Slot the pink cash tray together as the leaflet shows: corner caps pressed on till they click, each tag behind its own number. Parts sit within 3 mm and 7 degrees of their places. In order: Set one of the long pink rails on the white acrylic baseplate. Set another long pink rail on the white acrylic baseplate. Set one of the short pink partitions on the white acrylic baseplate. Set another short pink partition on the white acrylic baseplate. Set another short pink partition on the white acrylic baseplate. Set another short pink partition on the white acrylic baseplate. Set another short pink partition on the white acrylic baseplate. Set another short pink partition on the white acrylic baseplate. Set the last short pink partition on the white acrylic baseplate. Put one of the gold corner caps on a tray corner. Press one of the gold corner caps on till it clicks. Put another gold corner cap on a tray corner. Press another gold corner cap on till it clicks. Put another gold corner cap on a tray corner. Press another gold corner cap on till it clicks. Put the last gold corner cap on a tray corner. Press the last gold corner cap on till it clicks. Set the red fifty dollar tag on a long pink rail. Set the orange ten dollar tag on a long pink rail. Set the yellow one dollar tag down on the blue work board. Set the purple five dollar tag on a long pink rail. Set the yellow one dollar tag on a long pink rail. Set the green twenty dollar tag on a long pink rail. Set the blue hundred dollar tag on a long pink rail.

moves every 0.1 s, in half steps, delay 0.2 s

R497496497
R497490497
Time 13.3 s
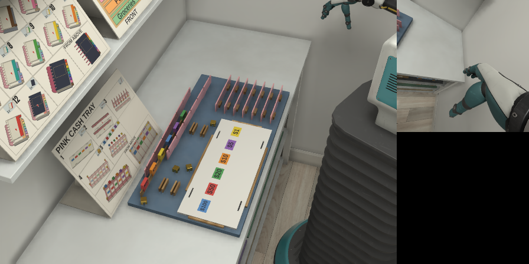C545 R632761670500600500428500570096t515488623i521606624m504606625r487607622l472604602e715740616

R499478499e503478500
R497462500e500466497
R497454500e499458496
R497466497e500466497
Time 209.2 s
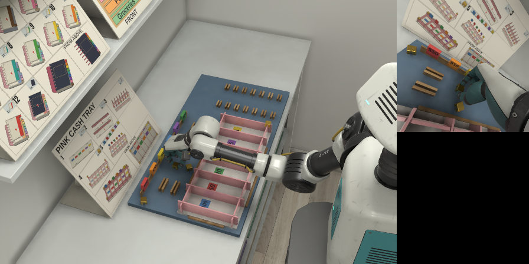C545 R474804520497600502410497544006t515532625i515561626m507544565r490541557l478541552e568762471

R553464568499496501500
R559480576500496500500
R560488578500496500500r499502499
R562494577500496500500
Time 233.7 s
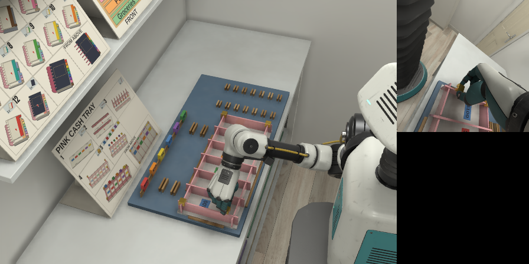C545 R516795464498600497458497409006t515532624i516562625m507545563r490542556l478542551e600761480

R504502496499498499500
hold
hold
hold
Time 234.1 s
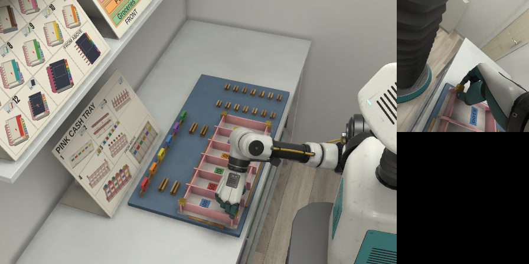C545 R520796463499600496463496407006t515532624i516562625m507545563r490543556l478542551e605759481

hold
R497500497
hold
hold
hold
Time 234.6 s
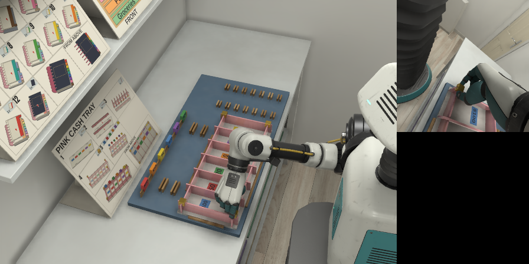C545 R520797463499600496463496407006t515532624i516562625m507545563r490543556l478542551e604759481

R499498499
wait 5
R499498499501502501500
hold
R499502499501502501500
R499506499
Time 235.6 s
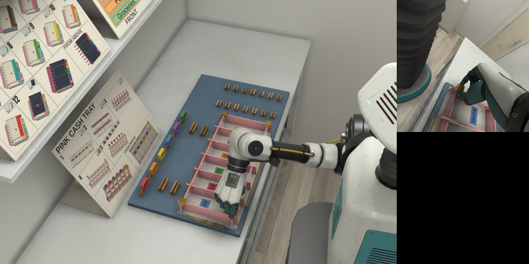C545 R520797463499600496462496408006t515532624i516562625m507545563r490543556l478542551e604759481

R500508497
R500508497
R499508499
R499498499
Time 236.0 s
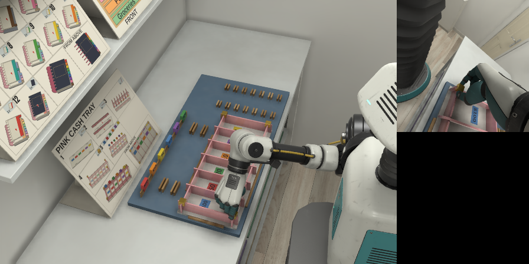C545 R520798463498600497461496408006t515532624i516562625m507545563r490543556l478542551e605760480

hold
hold
hold
hold
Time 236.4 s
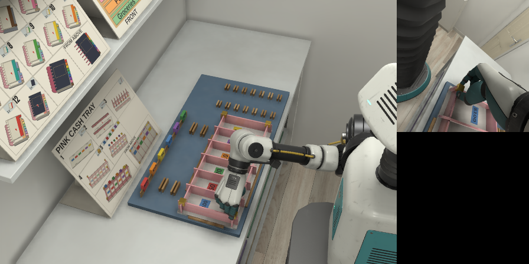C545 R520798463498600497461496408006t515532624i516562625m507545563r490543556l478542551e605760480

hold
Rt501508498i501493498
Rt500502500i500498500
Rt500498500i500501500
Rt500496500i500503500
Ri500503500
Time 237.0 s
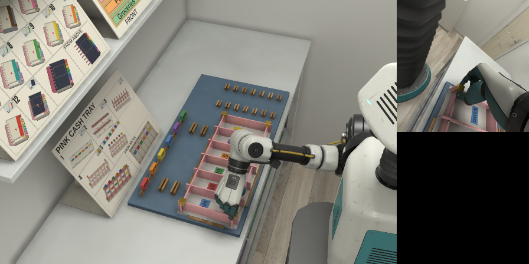C545 R520798463498600497461496408007t515532624i516562625m507545563r490543556l478542551e605760480

hold
Rt500498500i500500499
Rt500498500
R499494499t500498500
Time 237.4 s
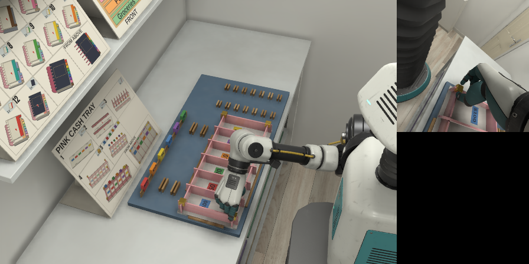C545 R520798463498600497461496408011t515529624i515566625m507545563r490543556l478542551e605760480

R500482500
R503476506t500498500i500501501m500499503r500498502l500499502
R508482517t500499500m500499506r500499504l501498503
R511494523m499500507r500497505l501497504
R508506517i500501500m499500503r500499506l501499505
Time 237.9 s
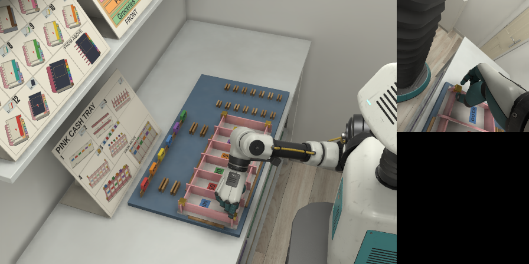C545 R520795464498600497461496408013t515527624i515566625m507544563r490542556l478541552e606758483

R503512509m500500502
R500514500m500500502r500501503l500500503
R497514497r500500502
R499518499m500500502r500500502
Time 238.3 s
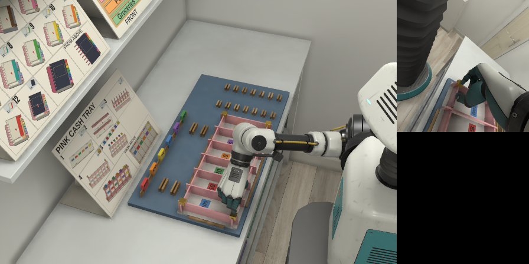C545 R522796468498600497461496408014t515526624i516567625m506544569r490540563l479539557e608753488

R499520501i499502501m500500502l500500501
Ri498504502m500500502
Ri498506502m500500502
hold
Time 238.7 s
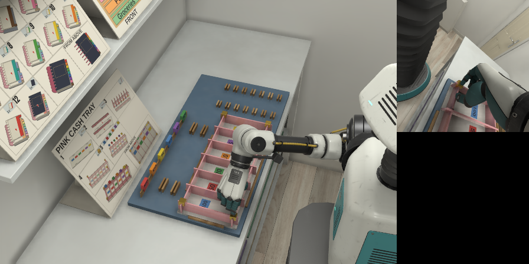C545 R522797467497600496462495408012t515526624i516564624m506544572r490540565l479539559e608754487

Ri499508502
R501516504i499508503
R501508504i498509503
R501500501
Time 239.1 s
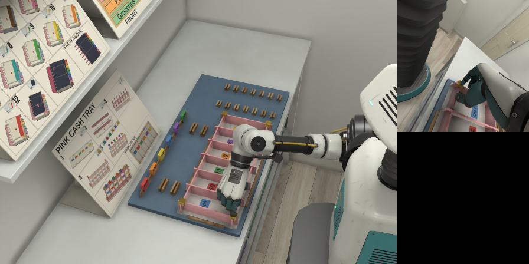C545 R522797467497600495462494408012t515526624i515564624m507543574r490540566l478539559e607754487

R500492500i498508502
R494484500501502499500t500501500i500499500
R483486502501508499500t500503500
R472492508503518500500
